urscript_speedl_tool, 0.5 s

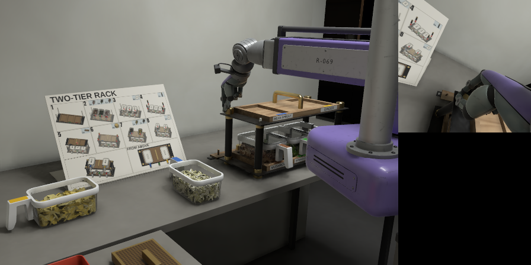R 100 274 1277, 0 100 1, -24 -1 97, 3, tips 28 45 116, 25 58 122, 7 69 123, -8 29 65, -17 31 56. Base. Camera 1274, 0 27 96, 100 0 0

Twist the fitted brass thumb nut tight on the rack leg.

speedl(in_tool([0.000, 0.012, -0.009, 0.00, 0.01, -0.13]), a=5)
rq_move(205)
set_thumb([-0.017, -0.055, 0.025])
set_index([0.010, 0.033, 0.010])
set_middle([0.003, 0.062, 0.028])
set_ring([0.000, -0.001, 0.005])
set_little([0.000, 0.000, 0.000])
set_base([0.000, 0.000, 0.000])
